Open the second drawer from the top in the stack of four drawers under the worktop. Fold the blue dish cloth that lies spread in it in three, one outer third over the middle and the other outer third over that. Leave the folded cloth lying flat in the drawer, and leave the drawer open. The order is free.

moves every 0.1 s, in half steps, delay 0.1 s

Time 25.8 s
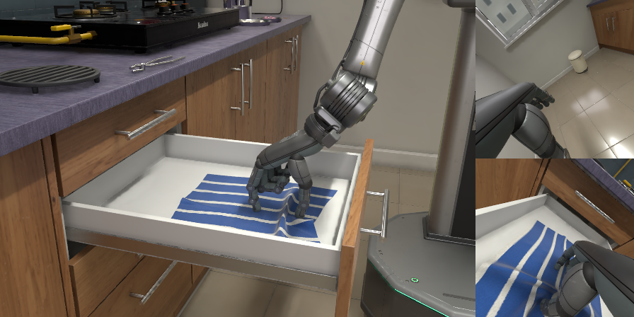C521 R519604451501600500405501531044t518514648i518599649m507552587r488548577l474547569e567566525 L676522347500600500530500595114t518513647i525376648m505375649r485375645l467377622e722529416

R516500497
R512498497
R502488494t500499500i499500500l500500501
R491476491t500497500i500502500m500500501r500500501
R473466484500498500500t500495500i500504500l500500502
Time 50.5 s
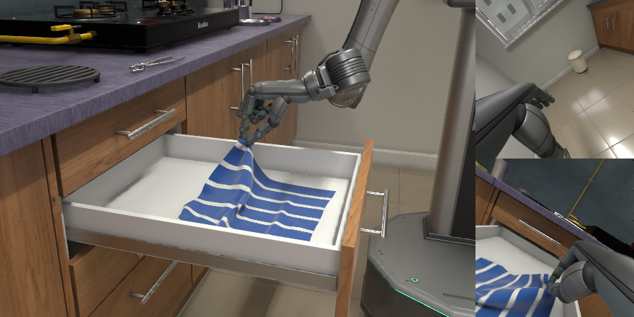C521 R504580489455589503414456527000t518546648i519563650m507552586r488548577l475547570e571567561 L676522347500600500530500595114t518513647i525376648m505375649r485375645l467377622e722529416

hold
hold
R494504505500504502500
R485508511500510502500
R477514516500514504500
R470518520500518506500
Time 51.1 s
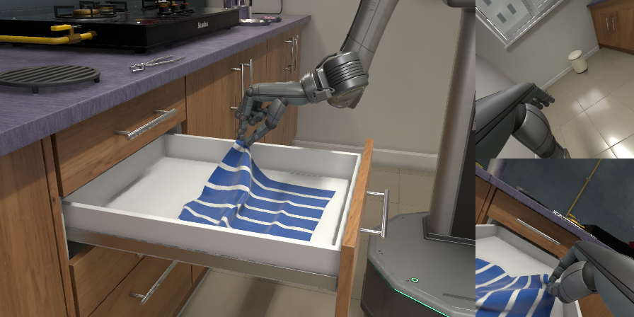C521 R502581490454589505416455531000t518546648i519563650m507552586r488548577l475547570e570567561 L676522347500600500530500595114t518513647i525376648m505375649r485375645l467377622e722529416

R468522524500520506500
R466524525500522506500
R468526524502522506500
R470528524502524506500
R472530522502524506500
